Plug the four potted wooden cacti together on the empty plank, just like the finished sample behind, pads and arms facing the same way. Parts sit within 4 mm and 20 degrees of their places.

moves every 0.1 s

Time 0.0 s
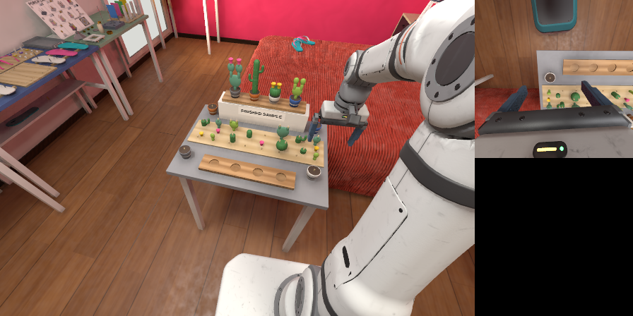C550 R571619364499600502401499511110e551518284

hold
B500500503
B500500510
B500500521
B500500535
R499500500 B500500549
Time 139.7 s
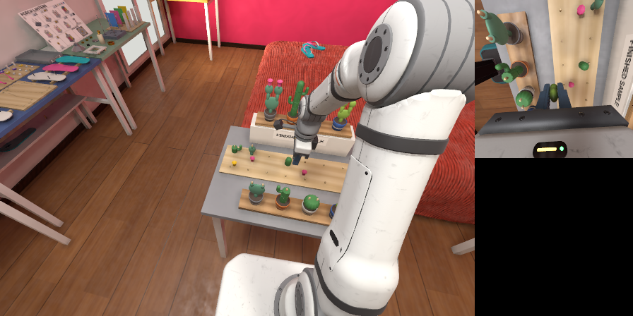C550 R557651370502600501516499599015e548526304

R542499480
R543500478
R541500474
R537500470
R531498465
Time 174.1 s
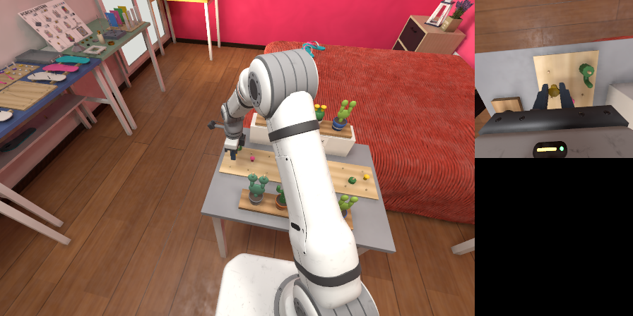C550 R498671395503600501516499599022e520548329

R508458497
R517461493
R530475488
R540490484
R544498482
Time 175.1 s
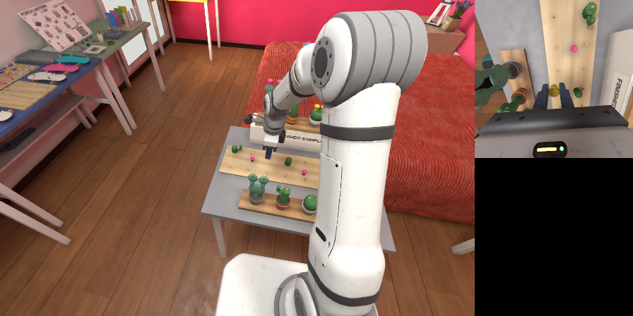C550 R534655381502600501516499599022e539531313

R541499481
R540498481
R540499481
R541501479
R541500476
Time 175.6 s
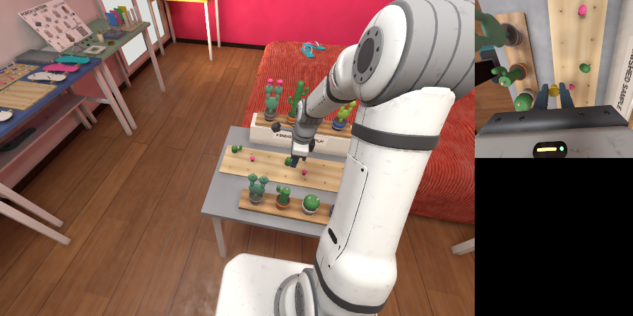C550 R556654370502600501516499599022e549527306

R538499470
R529498464
R520498459
R512497458
R506498460
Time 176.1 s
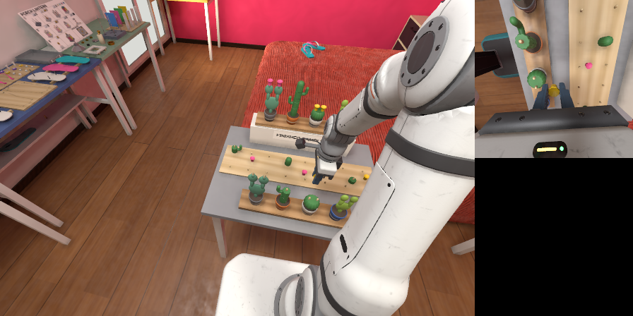C550 R570654351503600501516498599022e554522293

R503502468
R503505475
R503506486
R502505495
R501504500
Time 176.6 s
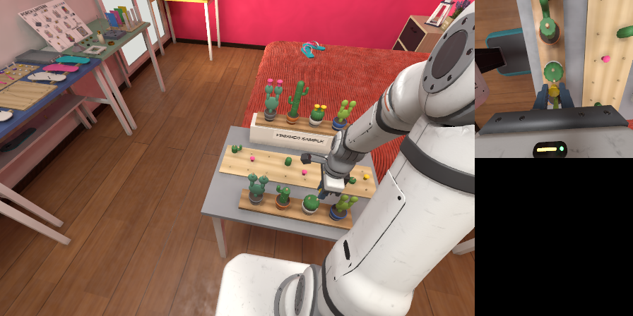C550 R571656340503600501516499599022e554520288

R501503500
hold
hold
R500500500
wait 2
R500504500
R499508500
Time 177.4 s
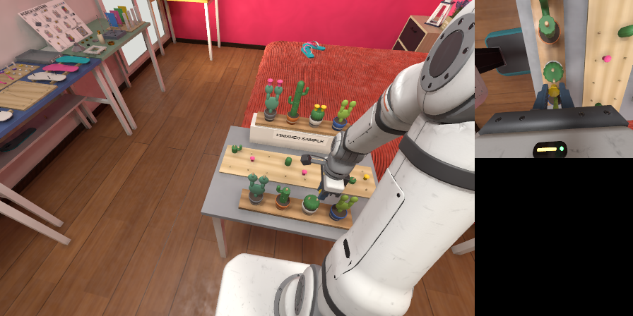C550 R572657340503600501516499599022e554520290

R500511500
R500512500
R500510499
R501508500
R501505500
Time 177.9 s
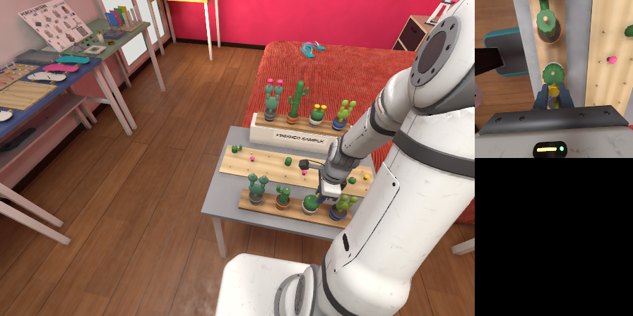C550 R572663340503600501516499599022e556522295

R501503500
R500502499
R500502499
hold
R499502500
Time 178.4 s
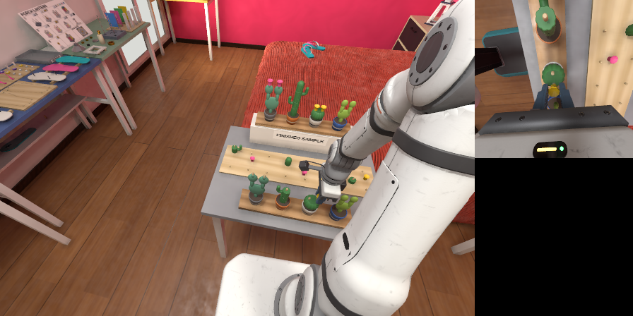C550 R572663340503600501516499599022e557523295

hold
hold
R500500500
R499499500
R499498500
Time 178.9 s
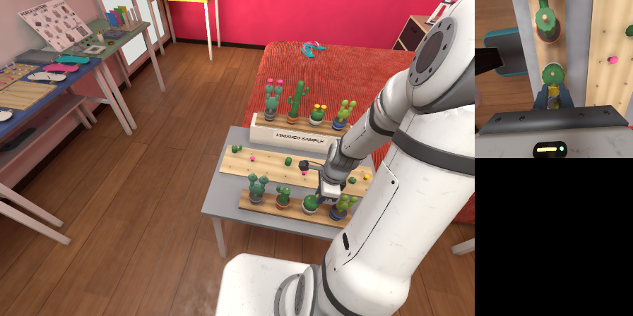C550 R571663340503600501516499599022e556523295

hold
hold
R500501500
R500502499
R500502499
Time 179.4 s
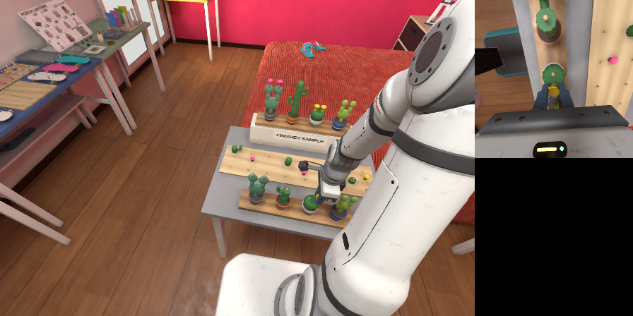C550 R571664340503600501516499599022e556523295

hold
hold
hold
R499501500
R499502500
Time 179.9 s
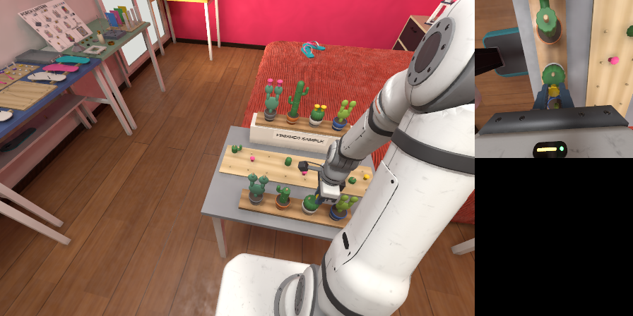C550 R571664340503600501516499599022e556523296

R500503501
hold
hold
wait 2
R500501500
R500502500
